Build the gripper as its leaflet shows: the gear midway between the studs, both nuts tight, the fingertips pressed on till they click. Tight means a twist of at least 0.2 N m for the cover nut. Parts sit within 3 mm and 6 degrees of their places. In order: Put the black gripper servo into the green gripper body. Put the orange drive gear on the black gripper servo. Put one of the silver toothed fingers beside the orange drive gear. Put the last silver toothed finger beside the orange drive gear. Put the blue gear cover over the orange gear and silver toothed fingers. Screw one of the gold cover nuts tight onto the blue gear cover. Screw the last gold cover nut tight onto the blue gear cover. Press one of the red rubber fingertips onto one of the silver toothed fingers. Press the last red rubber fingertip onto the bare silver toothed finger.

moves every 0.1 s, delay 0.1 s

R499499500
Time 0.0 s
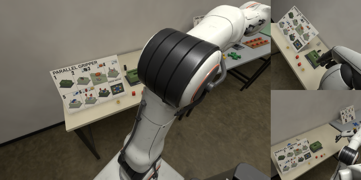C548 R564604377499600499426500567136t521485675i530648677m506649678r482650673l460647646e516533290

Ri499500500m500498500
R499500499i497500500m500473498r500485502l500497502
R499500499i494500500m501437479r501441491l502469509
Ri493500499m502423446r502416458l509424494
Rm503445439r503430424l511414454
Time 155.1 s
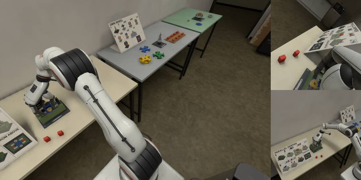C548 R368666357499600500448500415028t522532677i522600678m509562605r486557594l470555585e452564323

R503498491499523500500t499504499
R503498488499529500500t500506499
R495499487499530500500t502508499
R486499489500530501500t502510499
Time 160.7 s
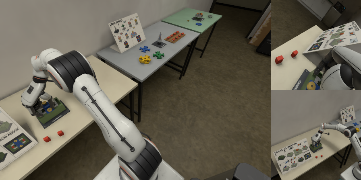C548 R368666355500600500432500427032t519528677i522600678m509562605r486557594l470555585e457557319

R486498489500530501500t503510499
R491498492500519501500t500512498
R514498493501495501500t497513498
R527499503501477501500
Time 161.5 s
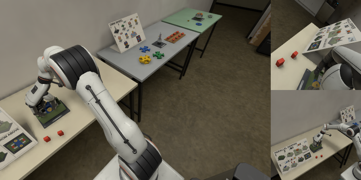C548 R370665358498600501440499420024t521536676i522600678m509562605r486557594l470555585e454562323

R494500493499504498500t500499500
R504500492499523500500
R503499487500529501500t501506499
R495498486500530501500t503508499
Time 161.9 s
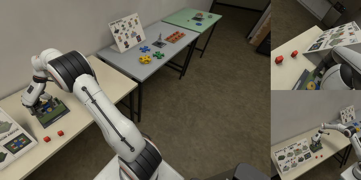C548 R368666355500600500432500427031t519528677i522600678m509562605r486557594l470555585e457557319

R485498489500530501500t503510499
R491498493500519501500t501512499
R514498494500495501500t498513498
R527499502501477501500t497508499
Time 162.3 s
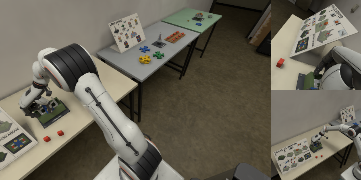C548 R365666352501600499412500452024t524536677i522600678m509562605r486557594l470555585e461551314

R521500518500471501500t498500500
R503500523500471500500t499495501
R486501511499470499500
R483500496499482498500
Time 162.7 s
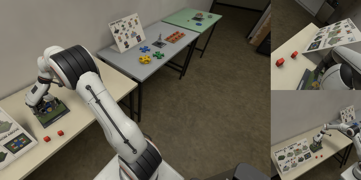C548 R370665358498600500440499420023t522536676i522600678m509562605r486557594l470555585e454562323

R494500492500505498500t500499500
R503499491500523500500t499504499
R503499488499529501500t500506499
R495499487499530501500t502508499
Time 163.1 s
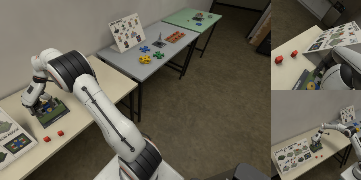C548 R368666355500600500432500427032t519528677i522600678m509562605r486557594l470555585e457557319

R486498489500530500500t502510499
R492498492500518501500t501512498
R513498493501495502500t498513498
R526499503501477501500t497509498
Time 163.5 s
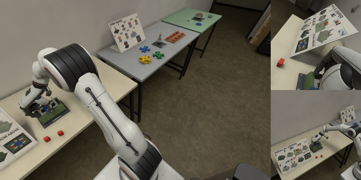C548 R365666352501600500412500452024t524535676i522600678m509562605r486557594l470555585e461551314

R521500518500471500500t498500500
R503500523499470499500t499496501
R486501510499470499500t500494501
R483501497500482499500
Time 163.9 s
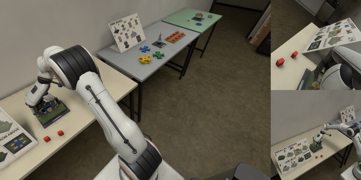C548 R370665358499600500440499420023t521537676i522600678m509562605r486557594l470555585e454562323

R495500492500505499500
R503498491499523499500
R502498488499529500500t501506500
R495499487499530501500t502508500
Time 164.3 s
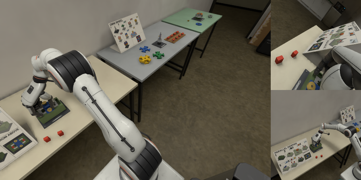C548 R368666355501600500432500427032t520528677i522600678m509562605r486557594l470555585e457557319

R486499489500530501500t502510499
R492499492500519501500t501513498
R513499493501495501500t498514498
R526499503501477501500t497509498
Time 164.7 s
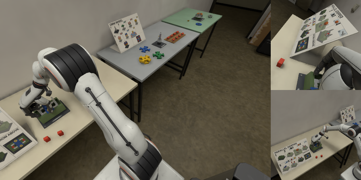C548 R365666352501600500413500451024t524536676i522600678m509562605r486557594l470555585e461551314

R520499518500471501500t498500500
R503500523499471500500t499495501
R486501510499471499500
R483501497500482498500t500496501
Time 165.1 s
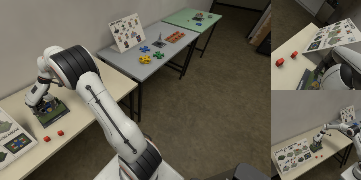C548 R370665358498600500440499420023t521537676i522600678m509562605r486557594l470555585e454562323

R495500492500504498500
R504499491499522499500
R502498488499529501500t501506499
R494498487499530501500t502508499
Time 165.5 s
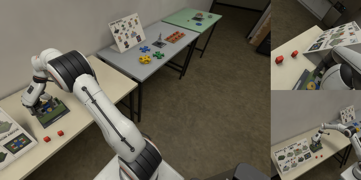C548 R368666355500600500432500426032t519527678i522600678m509562605r486557594l470555585e457557319

R486498489500530501500t501510498
R492499492500519501500t500512498
R513499493501496501500t498514497
R526499503501478501500t497508498
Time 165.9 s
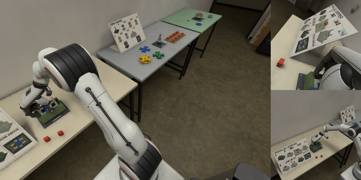C548 R365666352501600499412500452024t524535676i522600678m509562605r486557594l470555585e461551314

R520499518500471501500t498500500
R503500523499470500500t499496501
R486501510499470499500t500495502
R483501497500481498500t500496501
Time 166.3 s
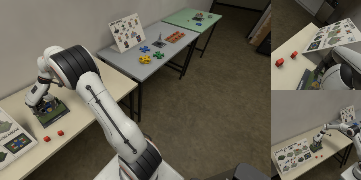C548 R370665358498600500440499420023t521537676i522600678m509562605r486557594l470555585e454562323

R495500492500505498500
R504499491499523499500
R503498488499529501500t500507499
R494498487500530501500t501508499
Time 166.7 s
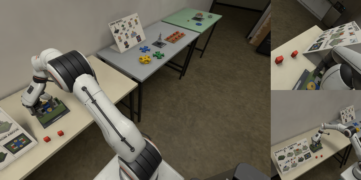C548 R368666355500600500432500427032t520527677i522600678m509562605r486557594l470555585e457557319

R486498489500530501500t502511499
R491498492500519501500t500512498
R513499493500495501500t498515498
R526499496501483501500t497508498
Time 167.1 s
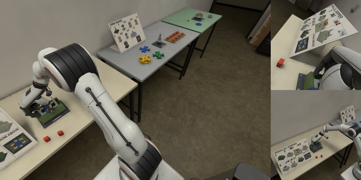C548 R365666351501600500412500452024t524536676i522600678m509562605r486557594l470555585e461551314

R519500498500488501500t499500500
Rt499495501
hold
R501499500t500496501
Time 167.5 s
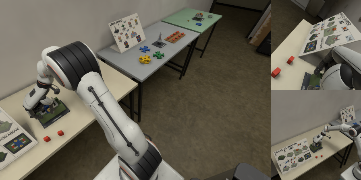C548 R371666350499600500420499440023t521537676i522600678m509562605r486557594l470555585e462551315

hold
hold
R502499500
hold
hold
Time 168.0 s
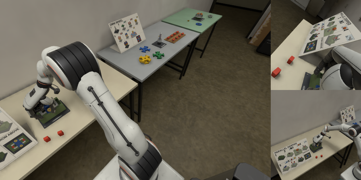C548 R371666351500600500420500440025t521534677i522600678m509562605r486557594l470555585e462551315

hold
R502499514500487500500
R502499526501475500500
R491500519500471500500
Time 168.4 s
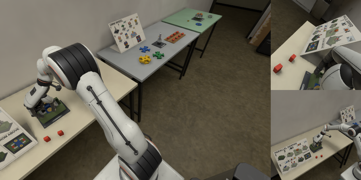C548 R371665356499600500432500426025t521534677i522600678m509562605r486557594l470555585e459556320

R482500502500474499500
R489500493500495499500
R501499493500517499500
R504498490499528500500t500506499
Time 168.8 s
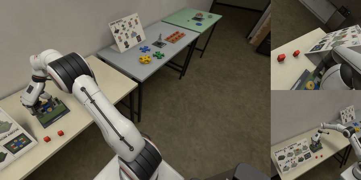C548 R368666356500600500440500420031t520529677i522600678m509562605r486557594l470555585e455561322

R498499487499530501500t501507499
R490499488500530501500t502509499
R487498492501526501500t501511498
R503498493501506502500t499513498
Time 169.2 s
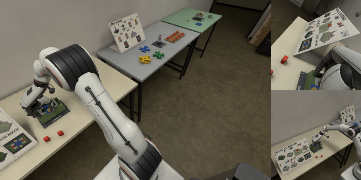C548 R364666352501600499412501453029t525531677i522600678m509562605r486557594l470555585e460552314

R524498497501482502500t497510498
R525499512500472501500t498503500
R511499524500470500500t499497501
R493501517500470499500t500494501
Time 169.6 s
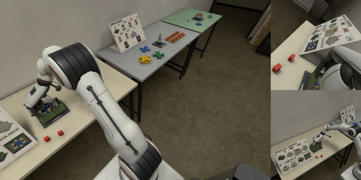C548 R371665356498600501432499426021t522539676i522600678m509562605r486557594l470555585e459556320

R482501501499474498500
R489500493499495498500
R501500493500517499500t499502500
R505499490500528500500t499506499
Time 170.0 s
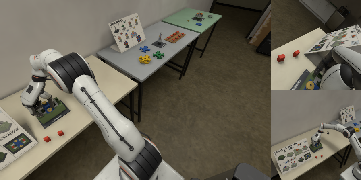C548 R367666356500600500444500417031t521528677i522600678m509562605r486557594l470555585e453564323

R499499487499530501500t500507499
R489498488499529501500t501509499
R486498492500526501500t500510499
R501498491501507502500t499513498
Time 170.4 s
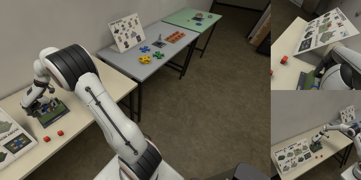C548 R364666352501600498412500453029t524530677i522600678m509562605r486557594l470555585e460552315

R520499494502486502500t497510498
R524500507501476501500t498504499
R516499521500476500500t499497501
R504499524498489500500t500495501
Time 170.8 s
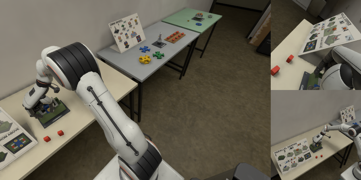C548 R371665355499600501427500431021t521539676i522600678m509562605r486557594l470555585e460554318

R496499519497502501500t500495501
R496498509498505500500
hold
hold
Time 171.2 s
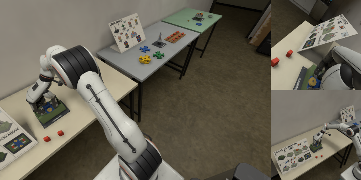C548 R370665360499600498425497433025t521534677i522600678m509562605r486557594l470555585e459557321

hold
R501501500t500503500i499498500
R501502500t500505500i499496500
R501502500t500505500i500495500
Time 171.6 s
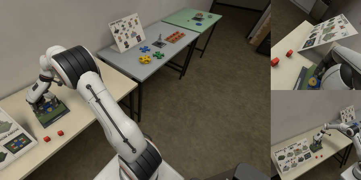C548 R370666360499600498425498433022t521536677i521599678m509562605r486557594l470555585e459557322

Rt500505500i500495500
Ri500495500
Rt500503499i500496499m500500499r500500499l501500499
Rt500501500i500497500m500500501r500501500l501500500
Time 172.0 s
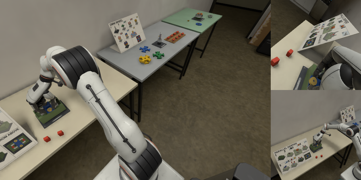C548 R370666360499600498425498433015t521541676i522593678m509562605r486557594l470555585e459557322

Rt500503500i500494500m500500501r500501500
Rt500508500i501491500m500500501r500500501
Rt501507498i501493498m500500499r500500499l500500499
Rt501517495i502485495m500500496r500500496l500500497
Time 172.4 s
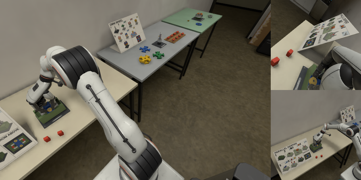C548 R370666360499600498425498433008t522545677i522587678m509562606r486557594l470555585e459557322

Rt503528490i504475490m500499495l501500496
Rt503530489i505472489m500500495r500500496l501501496
Rt503530489m500500495r500500496l501501496
Rm500500495r500500496
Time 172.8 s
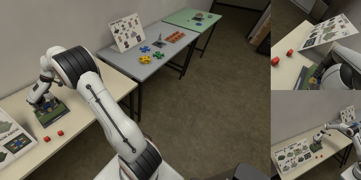C548 R370666360499600498425498433006t521547676i523585677m509562600r486557588l470556579e459557322

Ri504472489m500500496r500501496l500501497
Rm500500496r500501496l500501497
R501498499500501501500m500500496r499501496l500501497
R501498499500506501500t504530489m500500496r499501496l500501497
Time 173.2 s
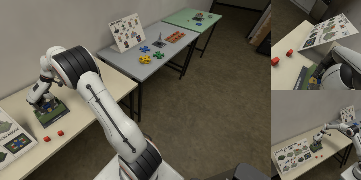C548 R370666360498600498425497434006t521547676i524585677m509562594r486558583l470558575e459557321

R501499499500511500500m500501496l500501497
R501499499500514500500
R501499499501515500500m500502498r500502498l500501499
R501499499500515500500
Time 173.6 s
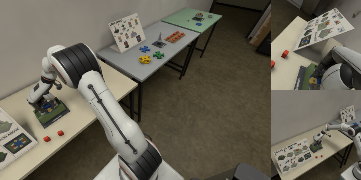C548 R370666360498600498414498449006t519547676i524585677m509563590r486559580l469559573e462553318

R500499500500515501500
R501499500500515502500t509530489i503473489m500500499r500502499
R501499500500515502500
R501499500500514503500
